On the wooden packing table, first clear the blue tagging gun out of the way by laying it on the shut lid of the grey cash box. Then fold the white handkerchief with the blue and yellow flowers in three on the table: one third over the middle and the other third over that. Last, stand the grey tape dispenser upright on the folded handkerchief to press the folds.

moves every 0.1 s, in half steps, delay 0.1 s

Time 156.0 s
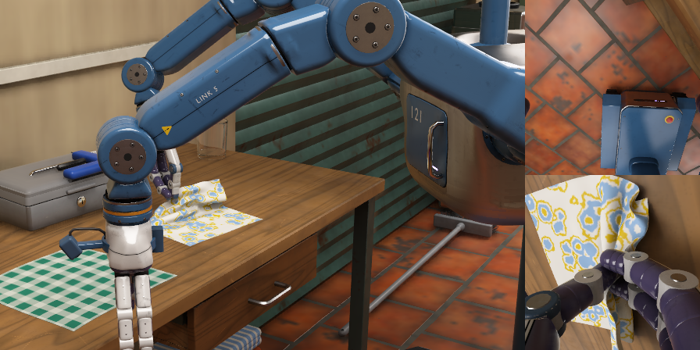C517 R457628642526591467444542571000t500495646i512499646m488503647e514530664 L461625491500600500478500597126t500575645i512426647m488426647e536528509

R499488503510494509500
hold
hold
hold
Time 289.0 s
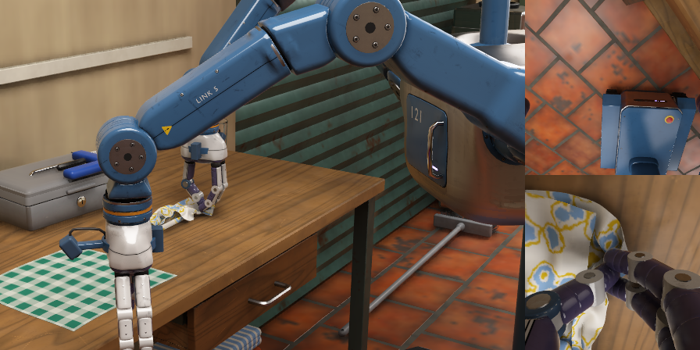C517 R473635647501600500594499465000t500497645i512502646m488500646e529519674 L461625491500600500478500597126t500575645i512426647m488426647e536528509

hold
Rm500494497
hold
Rt500498500i500502500m500503500
Rm500504500
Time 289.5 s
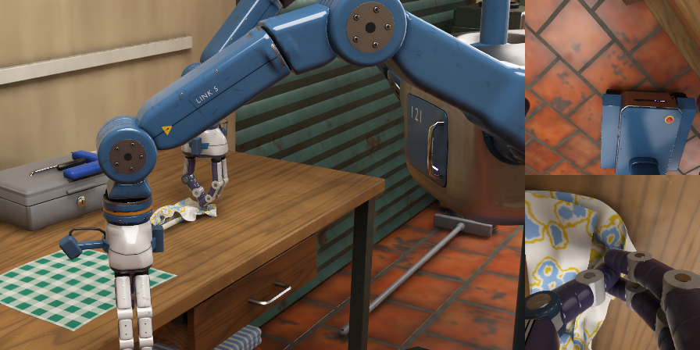C517 R473634647501600500594499465000t500497645i512502646m488500646e530519675 L461625491500600500478500597126t500575645i512426647m488426647e536528509

hold
Rt500503499i500498499m500500499
Rt500501500i500499500
Rm500501500
hold
Rt500499500
Ri500500499
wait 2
Rt500500499i500499500
R509496505501502502500i500499500m500501500
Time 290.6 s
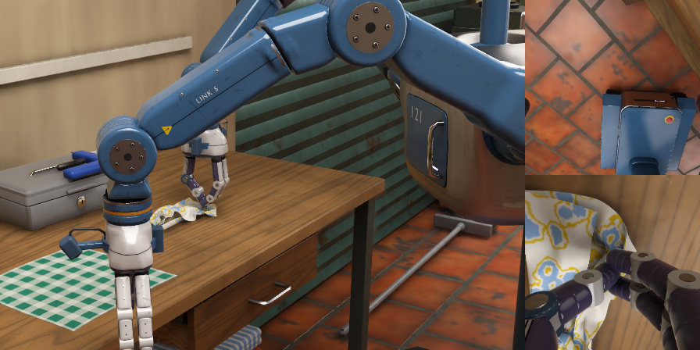C517 R473634647501600500594499465000t500496644i512504646m488503646e530519675 L461625491500600500478500597126t500575645i512426647m488426647e536528509

R508490503502508505500t500494501i500504501m500506501
R510484502506516508500t500486501i500513501m500514501
R513480501507524512500t500482501i500516501m500518501
R514480498509528516500t500487501i500514501
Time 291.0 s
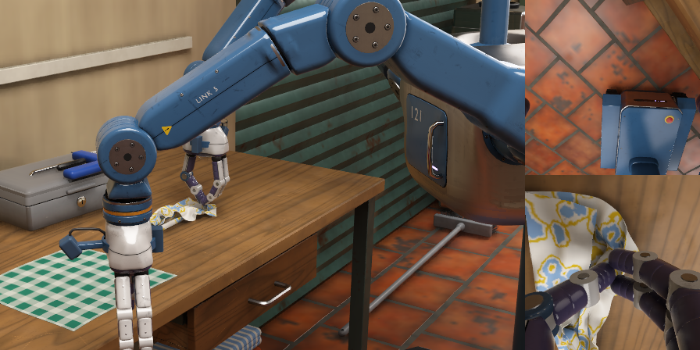C517 R473632647497600502591504460000t500491645i512507646m488508646e531517674 L461625491500600500478500597126t500575645i512426647m488426647e536528509

R517484495509526516500i500508500
R520488491508526514500i500503500
R523494488509528511500m500501500
R523498483511530510500
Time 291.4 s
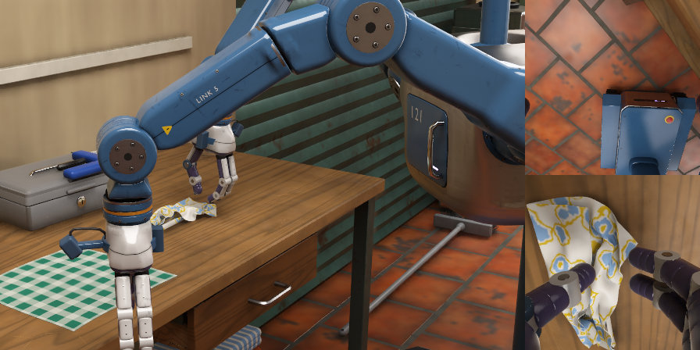C517 R475629644486598511579518441026t500478645i512520647m488521647e534510667 L461625491500600500478500597126t500575645i512426647m488426647e536528509

R522500481509528511500t500501500m500499500
R521502484509524509500
R519502489506518508500
R515500494502514505500
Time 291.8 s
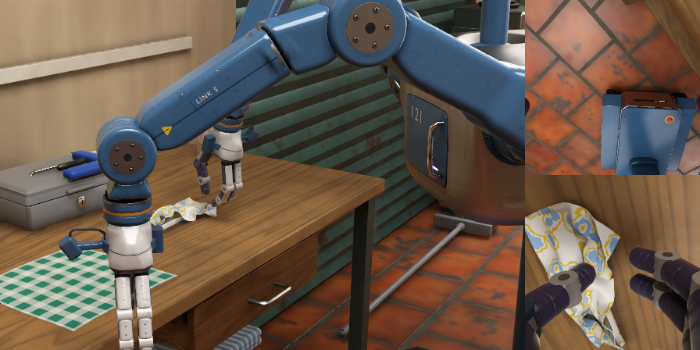C517 R479629640482596522564529429025t500479645i512520647m488520647e532504650 L461625491500600500478500597126t500575645i512426647m488426647e536528509

R508500499502508504500
R505500502
hold
hold
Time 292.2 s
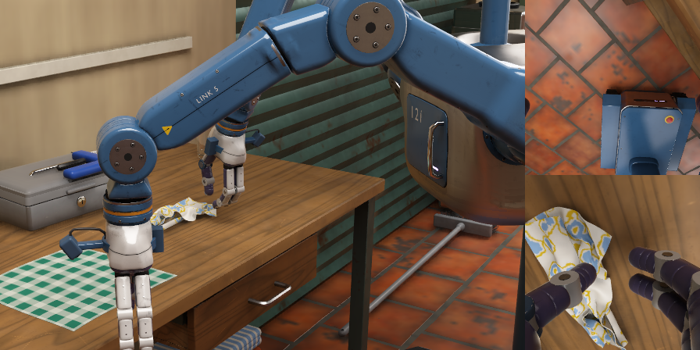C517 R479629639480595524560531426024t500479645i512520647m488520647e532503646 L461625491500600500478500597126t500575645i512426647m488426647e536528509

R501504513495490493500
R495508518493480488500
R492512521490476487500
R494512520490476487500
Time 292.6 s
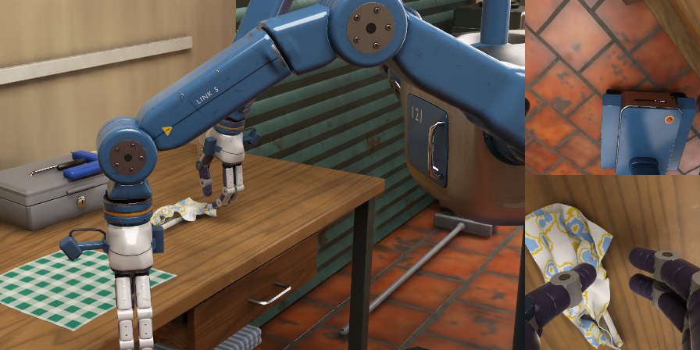C517 R478630640483597520567526430024t500479645i512520647m488520647e532506654 L461625491500600500478500597126t500575645i512426647m488426647e536528508

R495512519491474489500
R495510518491474489500
R495510518493476488500
R495510519493478488500
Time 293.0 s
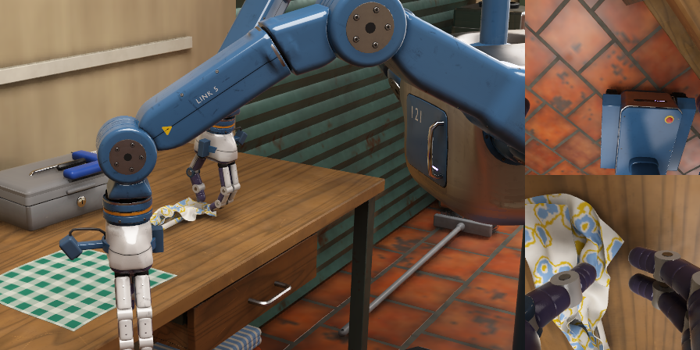C517 R476633643489599509581514443024t500479645i512520647m488520647e531512667 L461625491500600500478500597126t500575645i512426647m488426647e536528508

R498510516493484490500
R501510513495488493500t500499500
R504510509497492497500
R507512506499496498500
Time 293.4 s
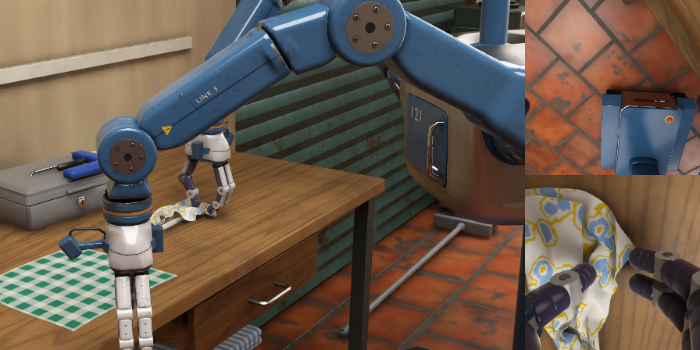C517 R474635645496600503589505454025t500479645i512520647m488520647e529517671 L461625491500600500478500597126t500575645i512426647m488426647e536528508

R509514505
R509512505
hold
R508502508
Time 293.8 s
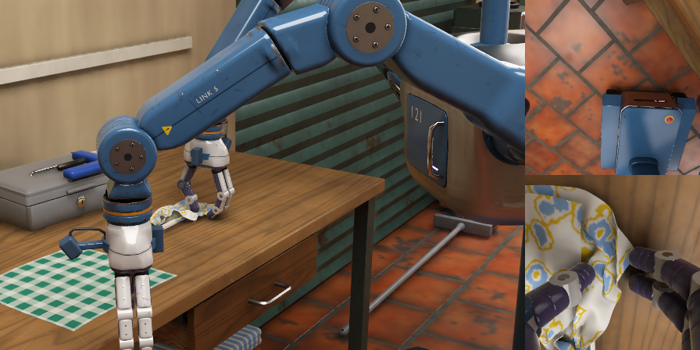C517 R473638645496600502590504456025t500478645i512520646m488520647e527518670 L461625491500600500478500597126t500575645i512426647m488426647e536528508

Ri500501500
Rm500501500
Rt500505500i500496500m500495500
hold
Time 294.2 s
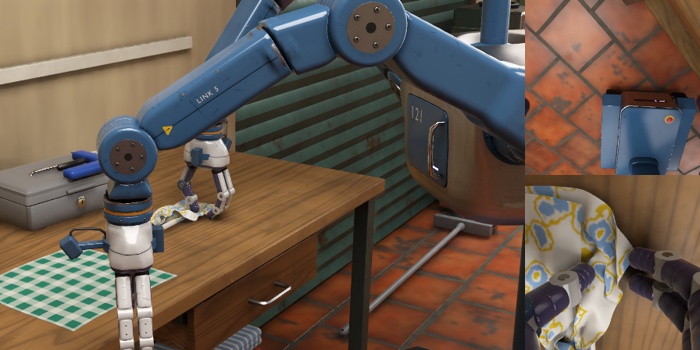C517 R473638645496600502590504456025t500478645i512520646m488520646e527518670 L461625491500600500478500597126t500575645i512426647m488426647e536528509

Rt500505500
R507500506t500505500i500496500m500495500
Rt500505500m500495500
Rt500505500i500496501
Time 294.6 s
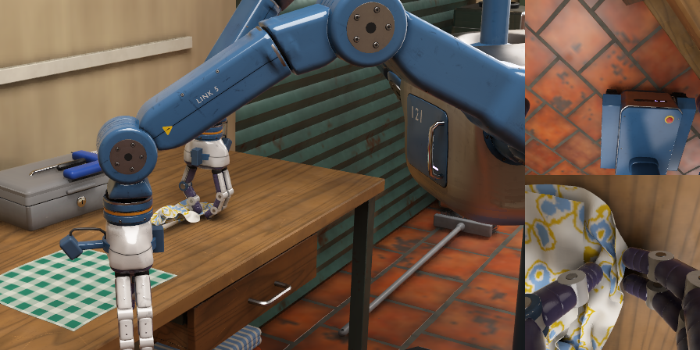C517 R473638645496600502590504456013t500485645i512515646m488515646e527518670 L461625491500600500478500597126t500575645i512426647m488426647e536528509

R507500506t500505500i500497501m500495500
Rt500505500i500496500m500496500
Rt500505500i500496500m500495500
Rt500505500i500496500m500495500
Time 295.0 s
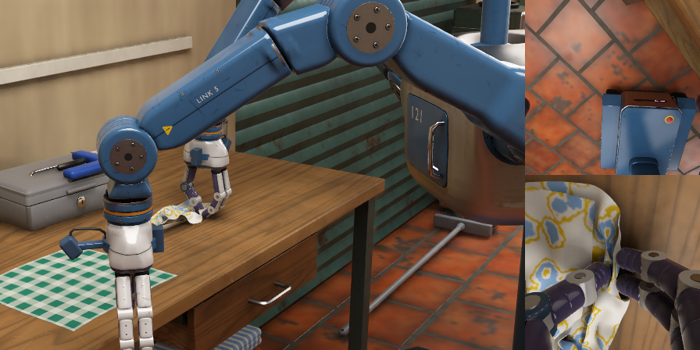C517 R473638645496600502590504456002t500491646i512510646m488509647e527518670 L461625491500600500478500597126t500575645i512426647m488426647e536528509

Rt500505500i500496500m500495500
Rt500503500i500496500m500494500
Rt500501499i500495500m500493499
Ri500494500m500493499
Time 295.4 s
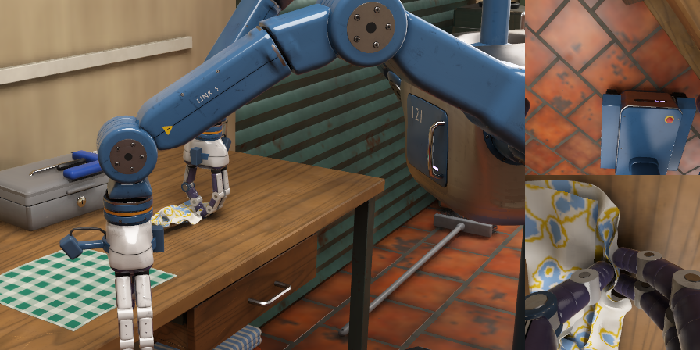C517 R473638645496600502590505456000t500492647i512508647m488507648e527518670 L461625491500600500478500597126t500575645i512426647m488426647e536528509

Ri500493500
Rt500504498i500498498m500496498
Rt500509497i500496498m500494497
Rt500512495i500494496m500492496
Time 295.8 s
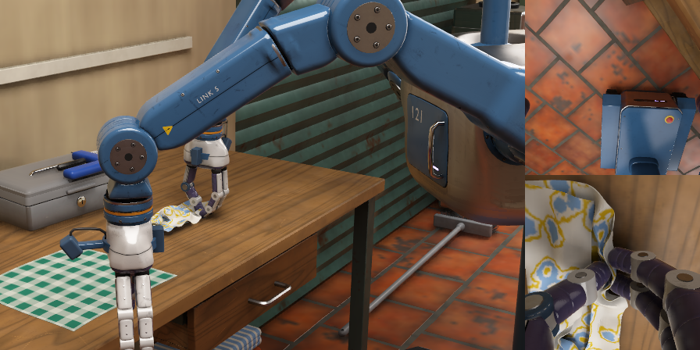C517 R473638645496600502590504456000t500490646i512505647m488504648e527518670 L461625491500600500478500597126t500575645i512426647m488426647e536528509

Ri500493497
hold
hold
R508502508
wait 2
R508502508
hold
R506502508
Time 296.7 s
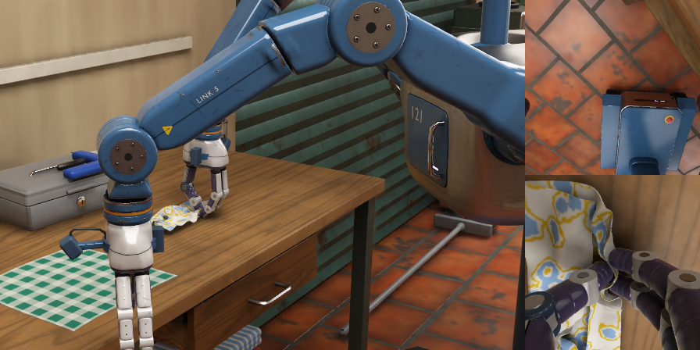C517 R473638645496600502590504456000t500492646i512505647m488504647e527518670 L461625491500600500478500597126t500575645i512426647m488426647e536528509

hold
hold
R505500507
hold
hold
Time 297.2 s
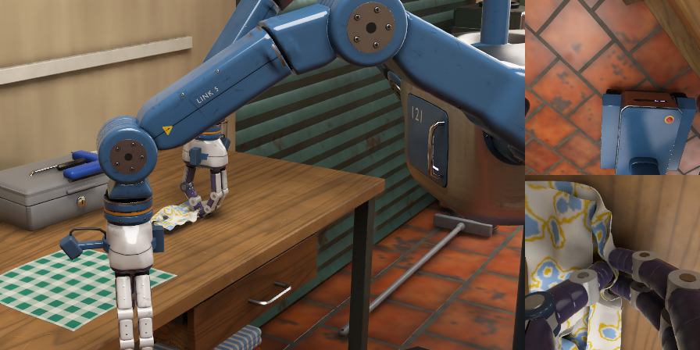C517 R472638645496600502590504456000t500492646i512505647m488504647e527518670 L461625491500600500478500597126t500575645i512426647m488426647e536528509

hold
hold
R507492510498504496500
R508484514498506495500
R509478516497510493500
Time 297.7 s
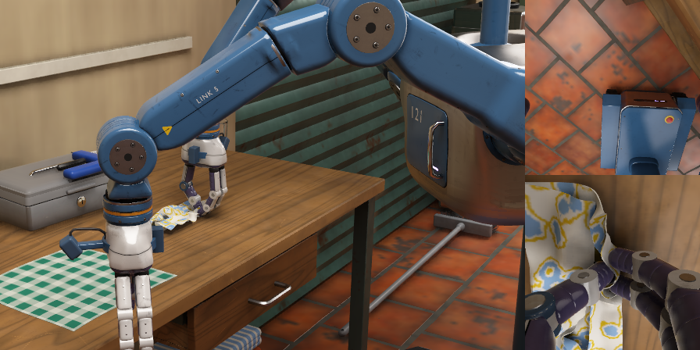C517 R472637646498600501589502454000t500492646i512505647m488504647e528519671 L461625491500600500478500597126t500575645i512426647m488426647e536528509

R512476517499512492500
R510478517499514492500
R511480519497516493500
R511482519497514493500
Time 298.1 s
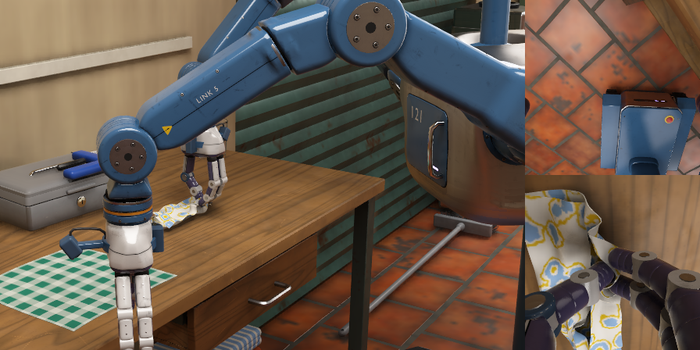C517 R473633648503600499585497447000t500492646i512505647m488504647e529518674 L461625491500600500478500597126t500575645i512426647m488426647e536528509

R511482519499512492500
R510488513500508496500
hold
hold
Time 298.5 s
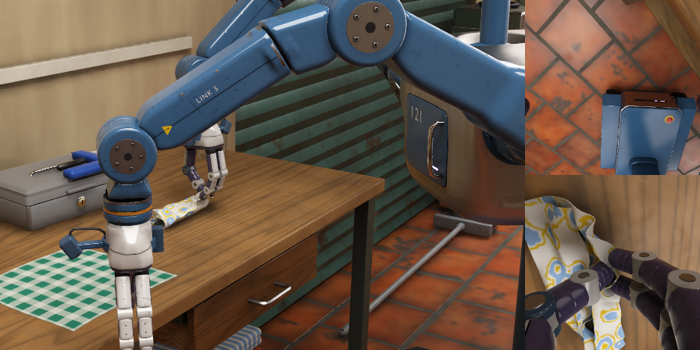C517 R473630650506600497580493441000t500492646i512505647m488504647e531519677 L461625491500600500478500597126t500575645i512426647m488426647e536528508

hold
hold
R501502508498502490500
R494506511495502483500
R489508509492500482500
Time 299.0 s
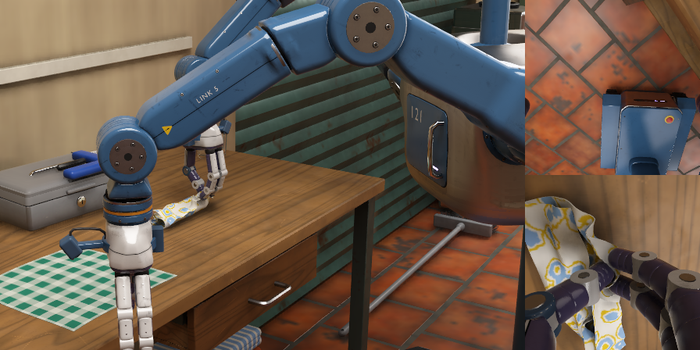C517 R473631650509600497580491440000t500492646i512505647m488504647e530520676 L461625491500600500478500597126t500575645i512426647m488426647e536528509

R487508510491500480500
R490510511491500480500
R493510510492500482500
R493510510494500481500
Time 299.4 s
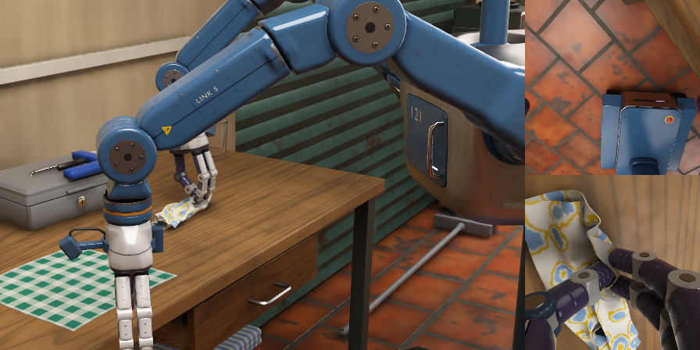C517 R470633652524597490577475442000t500492646i512505647m488504647e522524670 L461625491500600500478500597126t500575645i512426647m488426647e536528509

R494508507495500483500
hold
R503498503499502498500
R506496504500502500500
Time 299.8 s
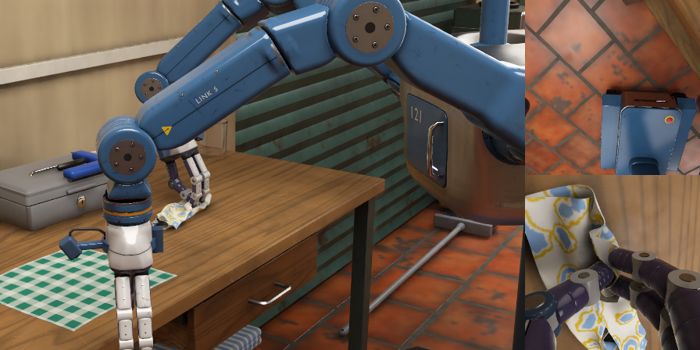C517 R468635652535593486574464444000t500492646i512505647m488504647e516530665 L460625491500600500478500597126t500575645i512426647m488426647e536528509

hold
hold
R501498508494502507500
R500498509489504516500t500504497i500499498m500498498
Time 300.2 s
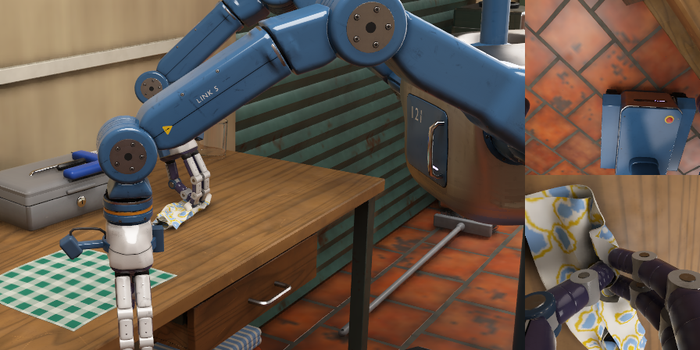C517 R467635652534593485574464443000t500492646i512505647m488504647e516530667 L461625491500600500478500597126t500575645i512426647m488426647e536528509

R500498511497504517500t500494499i500508499m500509499
R502494510505502515500t500487500i500514500m500516500
R503492507511500515500t500487501i500514501m500516501
R502492505513500514500i500509501m500510501
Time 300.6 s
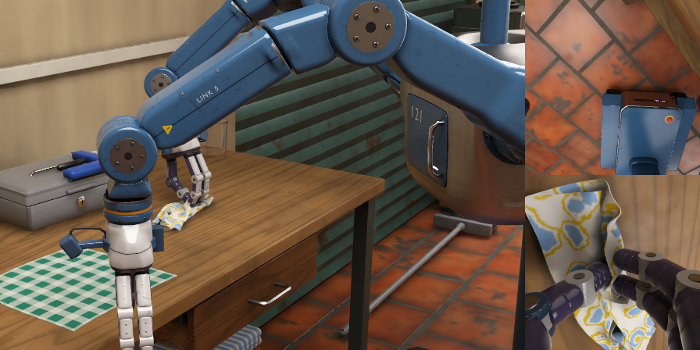C517 R466635653524596482577471443007t500487645i512511646m488510646e520528671 L461625491500600500478500597126t500575645i512426647m488426647e536528509

R503490507513500514500t500497500m500504500
R505486507511500515500
R510480507511502515500
R511476504512502517500
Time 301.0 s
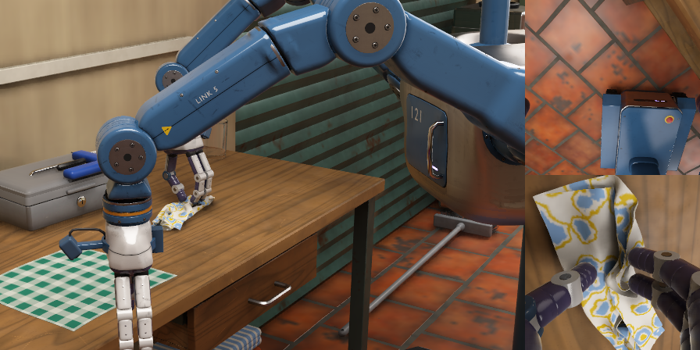C517 R465634654513599491580484442024t500479646i512520647m488520647e524524673 L461625491500600500478500597126t500575645i512426647m488426647e536528509

R514476498511500515500
R520474491513500514500
R527476486514502516500
R530480480515504520500
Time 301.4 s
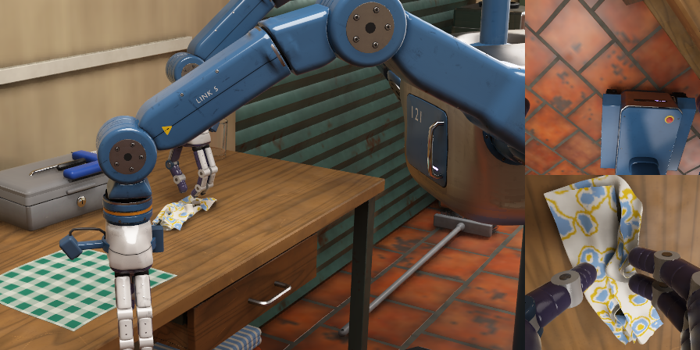C517 R466629653501600499580499440024t500479646i512520647m488520647e530519675 L461625491500600500478500597126t500575645i512426647m488426647e536528509

R533490475517508519500
R535500471517510519500
R533504470514510518500
R530506474511508515500
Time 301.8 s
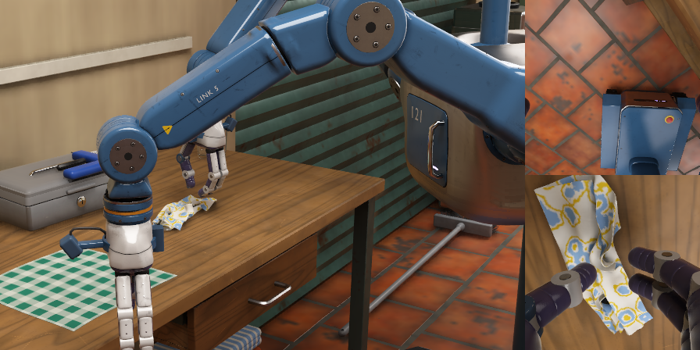C517 R472627646485598514575520438024t500479646i512520647m488520647e533510665 L461625491500600500478500597126t500575645i512426647m488426647e536528509

R526506480509508511500
R520504487507506510500
R513502494
hold
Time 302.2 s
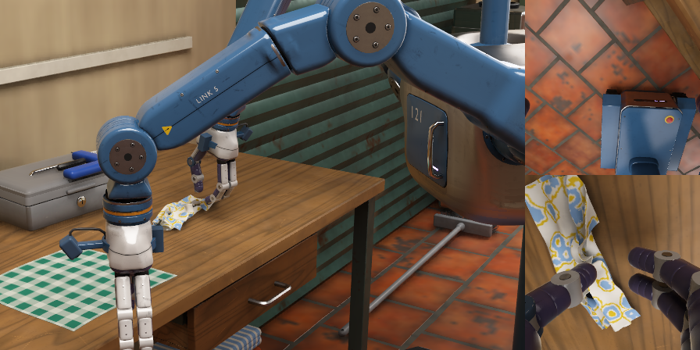C517 R475628641477595521570531436024t500479646i512520647m488520647e532505654 L461625491500600500478500597126t500575645i512426647m488426647e536528509

R507500506
hold
Rt500489500m500491500
Rt500481501m500483494
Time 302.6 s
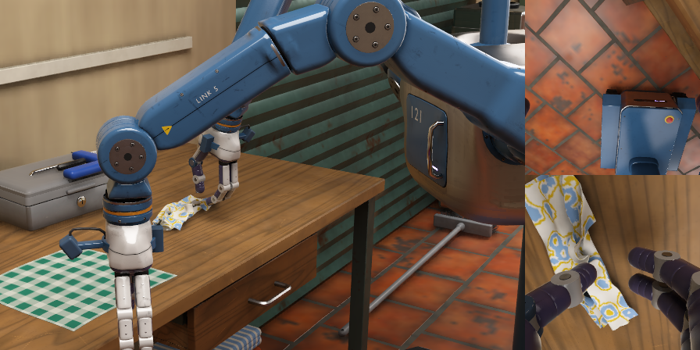C517 R475628641477595521570531436024t500479646i512520647m488520647e533505654 L461625491500600500478500597126t500575645i512426647m488426647e536528509

Rt500481500m500483493
Rt500485499m500483492
Rm500484491
Rm500485490
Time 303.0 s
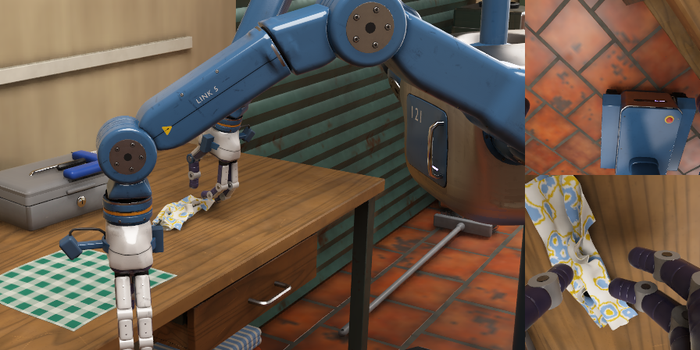C517 R475628641477595521570531436036t500457646i512520647m488499639e533505654 L461625491500600500478500597126t500575645i512426647m488426647e536528509

Rm500488491
Rm500492492
Rm500495493
Rm500497494
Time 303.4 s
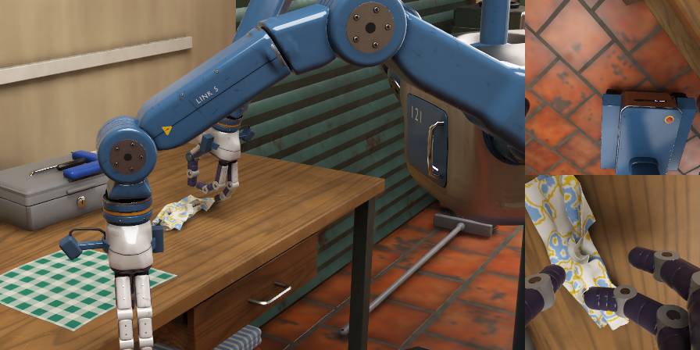C517 R475628641477595521570531436031t500455645i512520647m488485628e533505654 L461625491500600500478500597126t500575645i512426647m488426647e536528509

Rm500498494
Rm500498494
Rm500498494
R505500507503502501500m500499494
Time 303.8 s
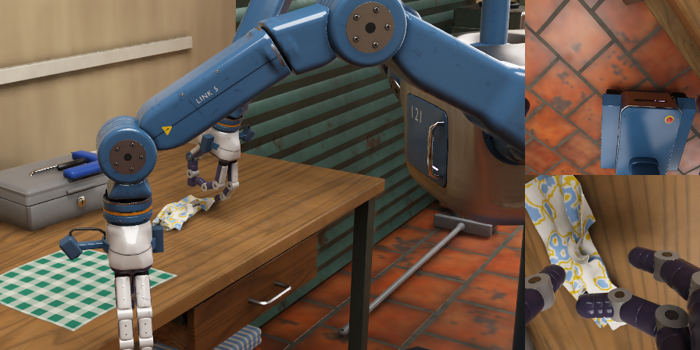C517 R475628641477595521570531436029t500455645i512520647m488482621e533505654 L461625491500600500478500597126t500575645i512426647m488426647e536528509

R498506510506510504500m500499494
R489512514508518508500m500499495
R483514516511522510500
R484514518511522510500t500501500m500500498
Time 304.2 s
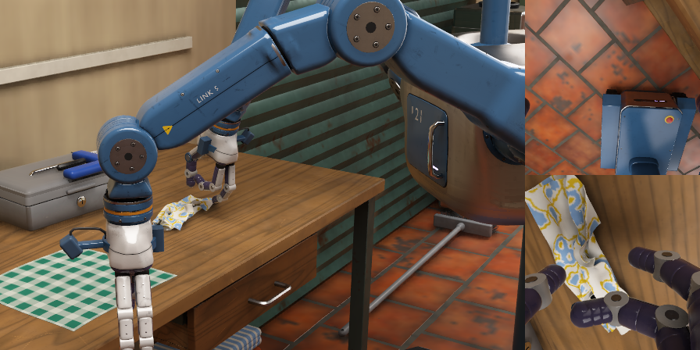C517 R473629642476594526565535432028t500455645i512520647m488481614e530506650 L461625491500600500478500597126t500575645i512426647m488426647e536528509

R488512518510520509500t500503500
R489510520508516508500t500504500
R489508520507512506500t500504499
R490508522504508505500t500504498
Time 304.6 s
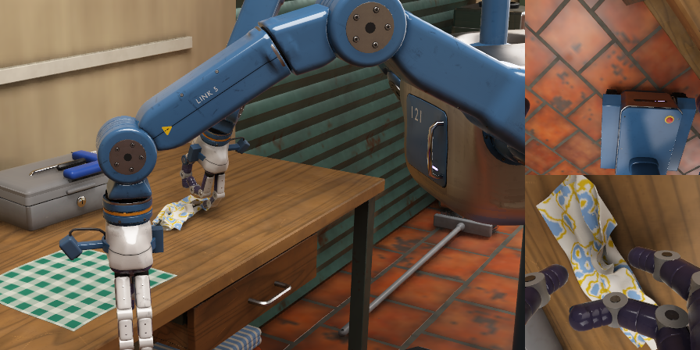C517 R469632646475590537551544426025t500458645i512520647m488480612e525509643 L461625491500600500478500597126t500575645i512426647m488426647e536528509

R492506521503506503500t500503498
R491502519t500503498
R492500517t500503498
R494498516t500503498
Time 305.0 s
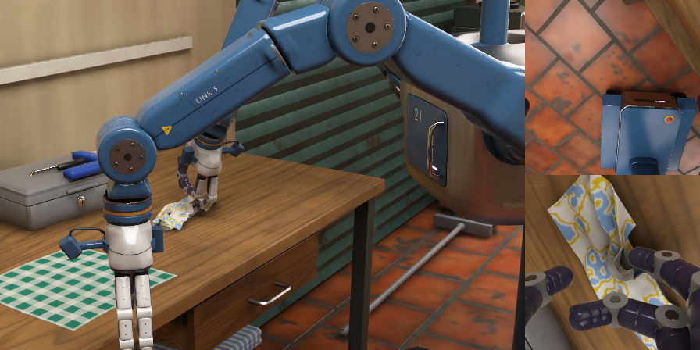C517 R466633650475589539548546425021t500462642i512520647m488481612e523512646 L461625491500600500478500597126t500575645i512426647m488426647e536528508

R494496516503504501500
R495496518503506501500t500501499
R497494517500506500500
R498494516500508500500
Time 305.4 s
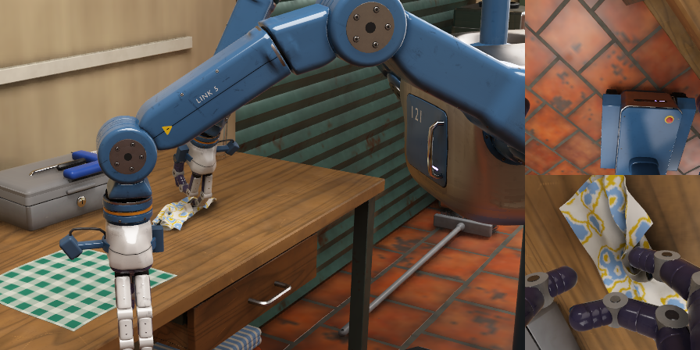C517 R464633652476588540546547425019t500465641i512520647m488481612e522512648 L461625491500600500478500597126t500575645i512426647m488426647e536528508

hold
R505498507
hold
hold
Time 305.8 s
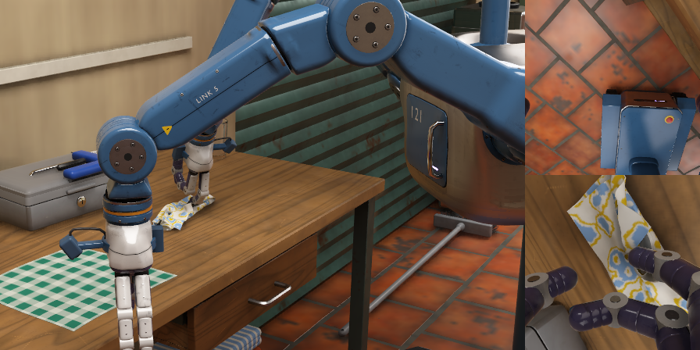C517 R463632654477588541544547423018t500465640i512520647m488481612e522513649 L461625491500600500478500597126t500575645i512426647m488426647e536528508

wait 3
R506498504
hold
hold
R509504505503504503500
R511508506506508504500
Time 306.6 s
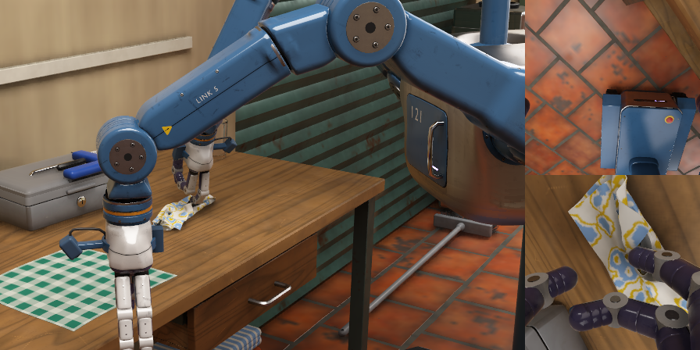C517 R463632654477588542542548423018t500465640i512520647m488481612e522513649 L461625491500600500478500597126t500575645i512426647m488426647e536528509

R512506508505508502500
R512500512503506501500
R512498517500506500500
R509496520
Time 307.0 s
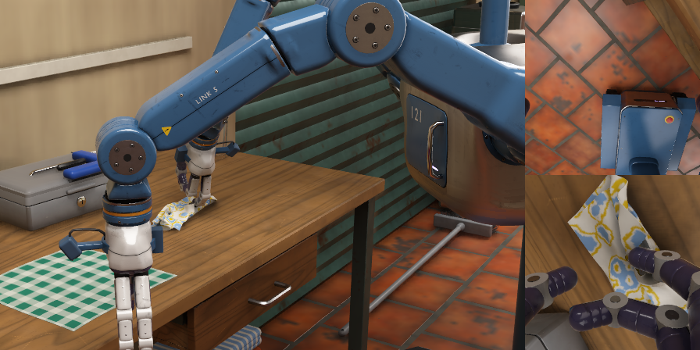C517 R465633655478587545539550423018t500465640i512520647m488481612e521513648 L461625491500600500478500597126t500575645i512426647m488426647e536528509

R504494520500502500500
R501492517
R497492519
R497494519
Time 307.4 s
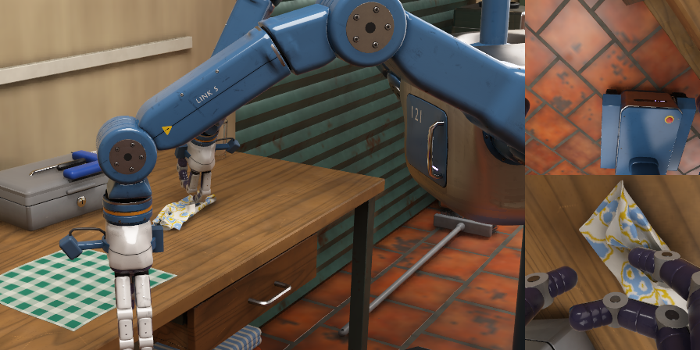C517 R464632658478587545538550422018t500465640i512520647m488481612e522514653 L461625491500600500478500597126t500575645i512426647m488426647e536528509

R495496518497502499500
R495496518
hold
hold
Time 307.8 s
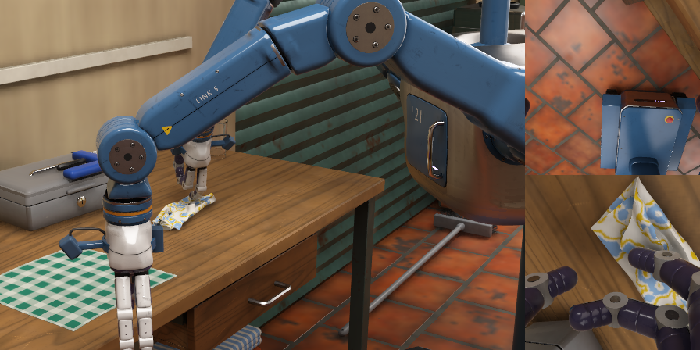C517 R462632661479588544537548421018t500465640i512520647m488481612e523515658 L461625491500600500478500597126t500575645i512426647m488426647e536528508

hold
R506502508500500500500
R506508513499500498500
R505508515497500499500
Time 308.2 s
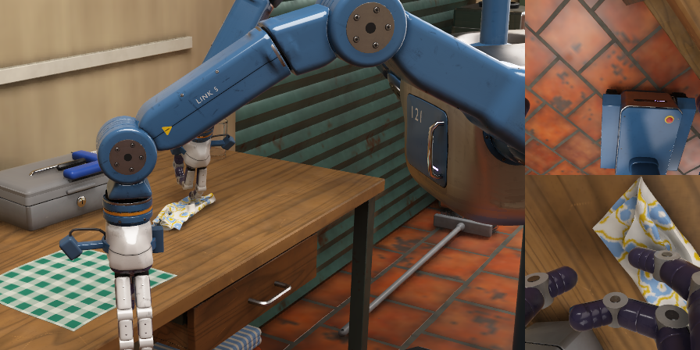C517 R462632662479588543538548421018t500465640i512520647m488481612e523515658 L461625491500600500478500597126t500575645i512426647m488426647e536528508

R505506515
R505502515
R503500516
R503498516
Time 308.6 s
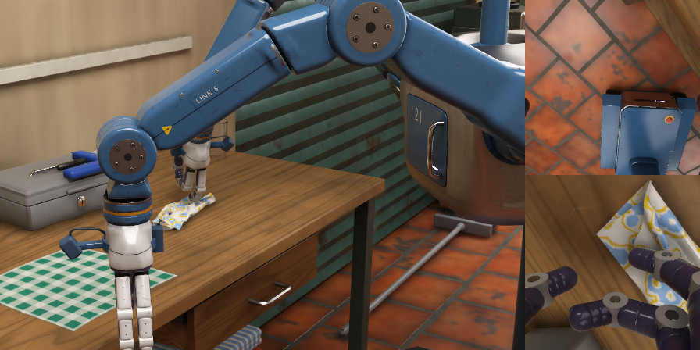C517 R462634664479588542538547420018t500465640i512520647m488481612e523517662 L461625491500600500478500597126t500575645i512426647m488426647e536528508

R505498517
R505498517
R504498518499500498500
R504498518
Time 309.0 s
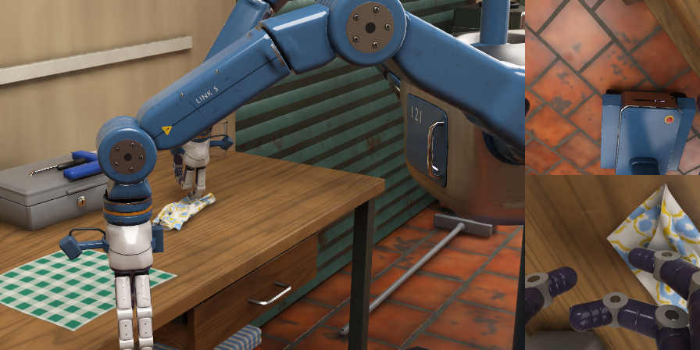C517 R461634667480589542538547420018t500465640i512520647m488481612e524519666 L461625491500600500478500597126t500575645i512426647m488426647e536528508

R504498518
R504498518
R505496517499502498500
R505496517
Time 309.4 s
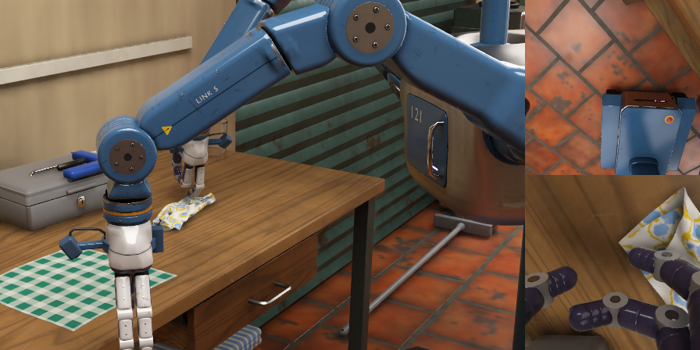C517 R461634670480589541538546420018t500465640i512520647m488481612e525520670 L461625491500600500478500597126t500575645i512426647m488426647e536528508

R505498515
R506498513500500500500
R508498508
hold
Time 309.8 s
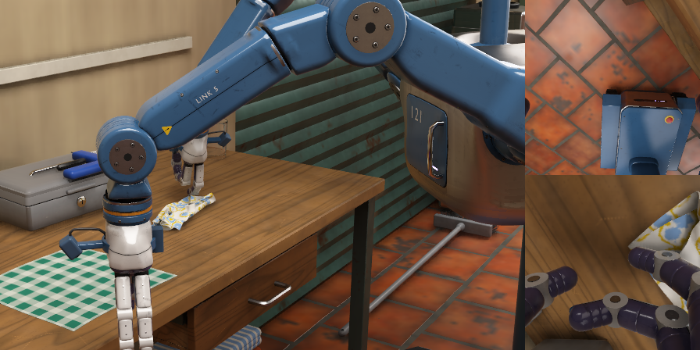C517 R460634672481589541538545419018t500465640i512520647m488481612e526521672 L461625491500600500478500597126t500575645i512426647m488426647e536528509

hold
R509484500499492498500
R512470497499482498500
R516468493497474499500
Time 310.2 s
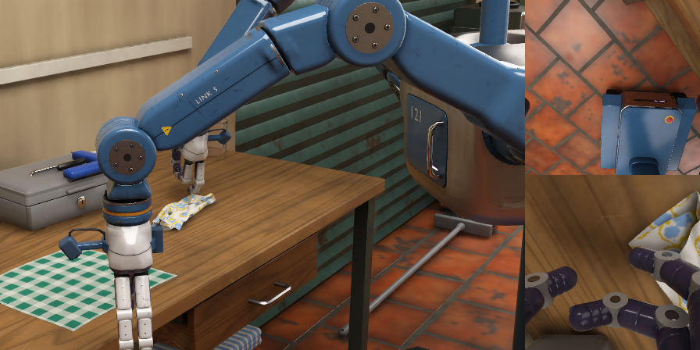C517 R460632671479589540542545421018t500465640i512520647m488481612e527521673 L460625491500600500478500597126t500575645i512426647m488426647e536528509

R519476487497470497500
R521484484498468496500
R521490482498468496500
R521494482498468496500
